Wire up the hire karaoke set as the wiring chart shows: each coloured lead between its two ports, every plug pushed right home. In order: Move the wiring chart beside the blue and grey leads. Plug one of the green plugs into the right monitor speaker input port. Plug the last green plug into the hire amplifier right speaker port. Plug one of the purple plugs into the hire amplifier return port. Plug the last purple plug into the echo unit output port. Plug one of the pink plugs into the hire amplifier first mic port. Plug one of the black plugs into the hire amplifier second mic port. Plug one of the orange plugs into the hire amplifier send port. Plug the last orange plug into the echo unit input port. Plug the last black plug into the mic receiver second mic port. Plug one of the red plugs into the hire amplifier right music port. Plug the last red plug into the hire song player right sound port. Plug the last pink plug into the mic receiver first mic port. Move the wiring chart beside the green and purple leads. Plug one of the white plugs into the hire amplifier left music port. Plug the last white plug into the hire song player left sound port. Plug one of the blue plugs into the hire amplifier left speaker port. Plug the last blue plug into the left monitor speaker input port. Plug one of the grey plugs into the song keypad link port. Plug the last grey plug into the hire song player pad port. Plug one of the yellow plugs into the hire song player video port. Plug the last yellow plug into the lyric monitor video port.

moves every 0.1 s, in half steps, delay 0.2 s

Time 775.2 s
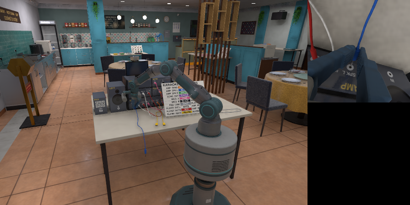C521 R454668651491596525406500466010e527562583

R500496506
R502496507498500499500
hold
R501496503
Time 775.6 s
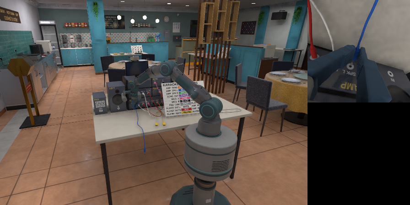C521 R453668652491596525406500465010e527562584

hold
R501496498
hold
hold
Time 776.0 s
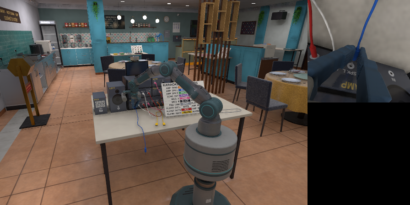C521 R453668652491597524406500465010e527563585

hold
hold
hold
R502498501502496501500
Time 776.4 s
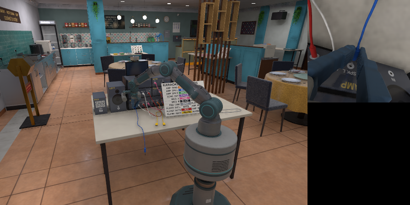C521 R453668652491597524406500465010e527563585

R500498504502494501500
R502498507
R501496507
R501498509
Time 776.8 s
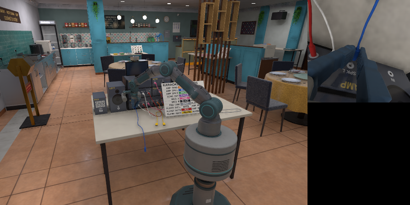C521 R453668653491596525407501463010e527563585

R498498510
R495498511
R495498511
R497498512
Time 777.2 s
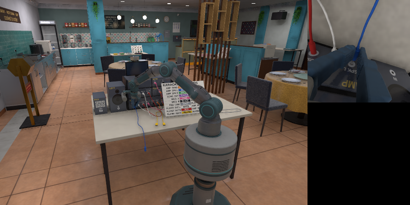C521 R453668655491596525407501463010e527565586

R498496516
R498496514
R500496511
hold
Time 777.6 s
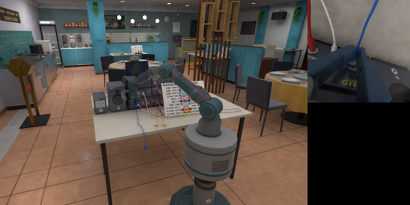C521 R452668657491597524407501463009e526567587

hold
hold
hold
hold
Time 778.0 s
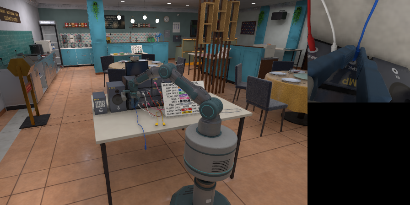C521 R452668658491597524407500463009e526568588

hold
R501498509
R500498511
R498498514
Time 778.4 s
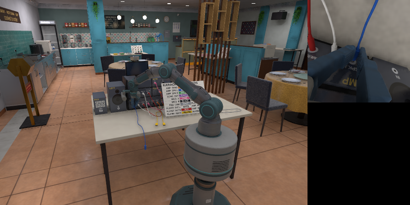C521 R452668658491597524407500463009e526568588

R498498514
R498498514
R498500514
R497498514
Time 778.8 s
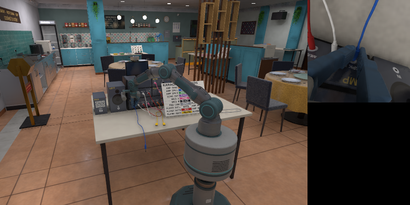C521 R451668659491597524407501463009e526569588

R497498514
R497498514
R499498514
hold
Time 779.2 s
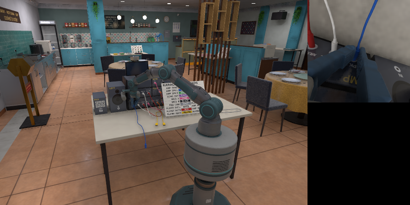C521 R451668660491597524407501463009e525570589

hold
hold
hold
hold
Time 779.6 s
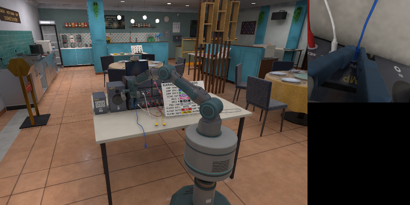C521 R451668660491597524407501463009e525571590

hold
hold
hold
hold
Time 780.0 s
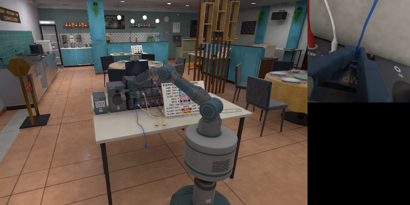C521 R451668660491597524407501463009e525571590

hold
hold
hold
hold
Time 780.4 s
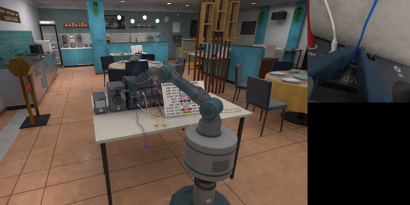C521 R451668660491597524407501463009e525571590

hold
hold
R501500509
R502500505
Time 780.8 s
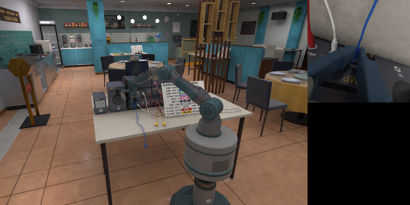C521 R451668660491597524407501463009e525571590

R503500499
R503500497504498501500
hold
hold
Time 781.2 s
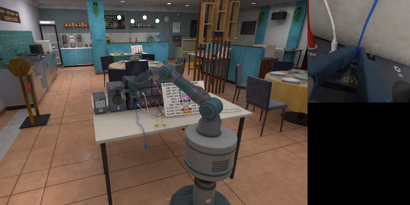C521 R451668660491597524407500463009e525570589

R503500497500500500514
R503500497500500500512
hold
hold
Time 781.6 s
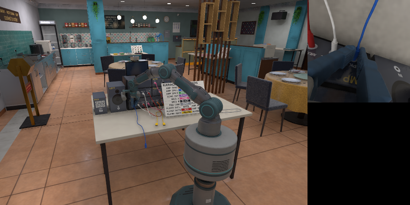C521 R451668660490596525407500463011e526569589

hold
hold
R503494497
R502490494
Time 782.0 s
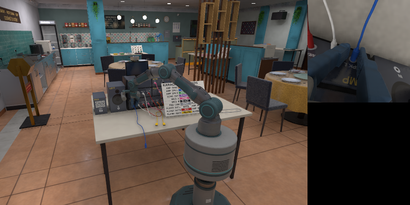C521 R451668660490596525407500463021e526569589

R503482493
R505474489
R504470484
R505480487
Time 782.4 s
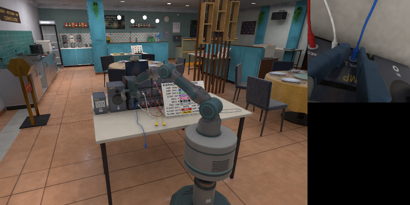C521 R451666659490596525407500463021e526568588

R502490494
hold
hold
hold
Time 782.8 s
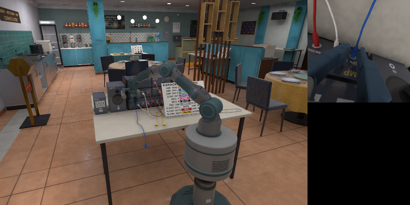C521 R451663657490596525407500463021e527565586

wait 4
R509484484500500500503
R515474469
R519466454506498502500
R520470450510496502500
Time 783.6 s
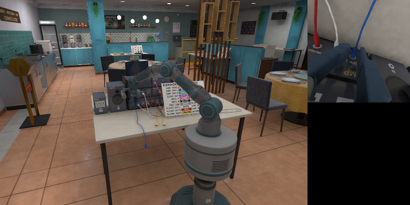C521 R452662656490596525407500463021e527564586

R519476454517494501500
R516484461522492500500
R513490466526492501500
R511490468528490502500
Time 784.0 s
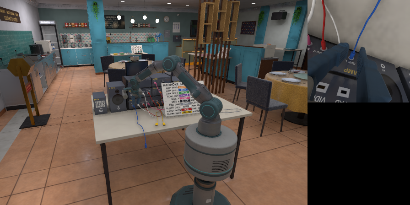C521 R455657646488593534409503460024e532553578

R509490469529490501500
R510490469529490502500
R510490469528490501500
R509488468526488501500
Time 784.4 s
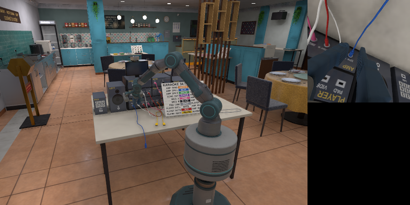C521 R457655640484585551412511455024e534546569

R509484464522486497500
R512480460518482491500
R515478457514480485500
R519478455509480483500
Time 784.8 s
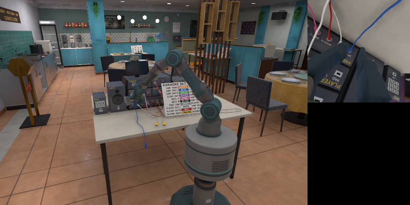C521 R459653633479575563417520449024e536542562

R515478455508480481500
R514476457508478480500
R514476457507478480500
R515478457507478481500
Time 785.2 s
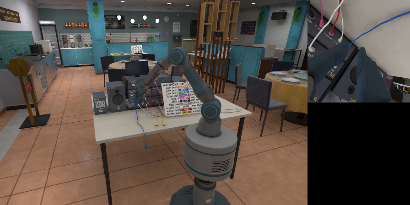C521 R462649624479573565429534439024e539537556

R513478458507478480500
R516480459508478480500
R516480459508480481500
R518482456508480480500
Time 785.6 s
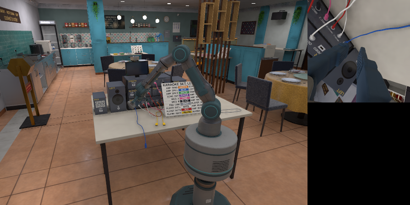C521 R464645615478572566446547430024e544533551

R516480455507478481500
R514478453508478481500
R514478453507478480500
R515480454506478480500
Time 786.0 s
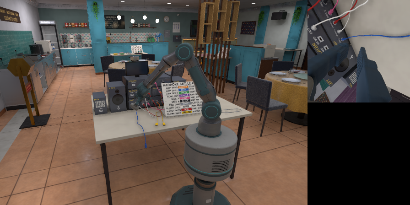C521 R467641606478571566464557426024e548530546

R515480455507478480500
R517480456508480481500
R515486456509480481500
R514492458508480479500
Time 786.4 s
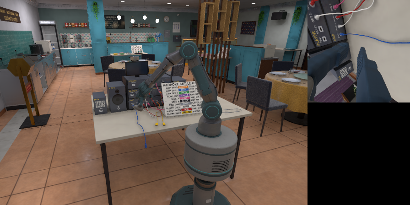C521 R470637596477571567486565426024e553527541

R511504462507480479500
R510510463508480479500
R511516466509480480500
R512516466508480479500
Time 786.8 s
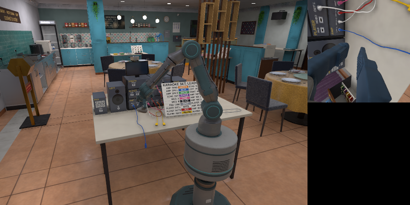C521 R472637588477570568507571429024e555526537

R514518467508480480500
R514518465509480480500
R513518464508478479500
R515516465509480480500
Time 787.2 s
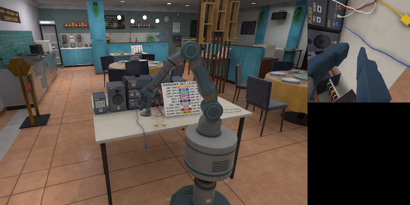C521 R475641581478569569528572437024e554526535

R516518465508480479500
R514518464509480479500
R514516463508480479500
R514516463509480479500
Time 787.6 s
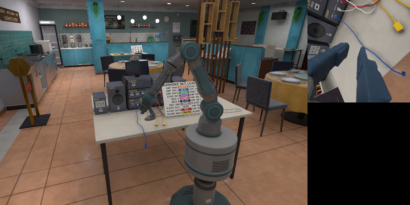C521 R477645574478568570548570447024e552527532

R515516463507480480500
R514518464508480480500
R512518465508480480500
R511518465508480479500
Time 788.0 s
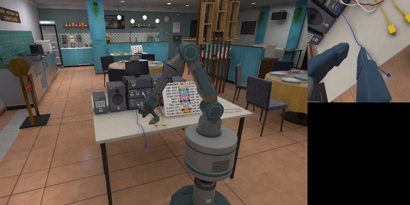C521 R480649566477567571565565460024e550528528

R513516466509480479500
R513516465510480480500
R513516463508478480500
R512516464508480478500
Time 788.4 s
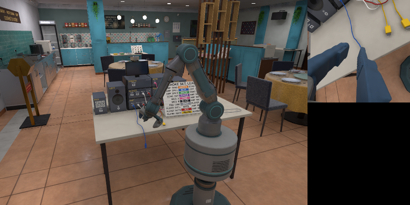C521 R482653559477566572579556475024e547530523

R511518466509480479500
R509522469508480480500
R509526472508480479500
R510532475507480478500
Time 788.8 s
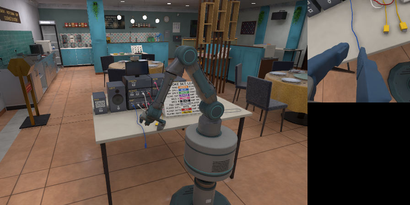C521 R484657551476565572589544491024e544532518

R507542477508480479500
R509550477507480478500
R510552476506480478500
R509544477506482481500
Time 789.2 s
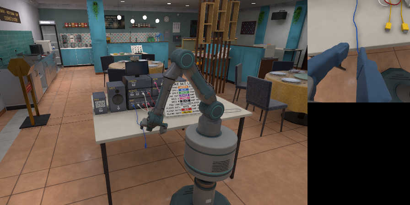C521 R485665546475564573595529507024e539537513

R507526486503490488500
hold
hold
R502498500
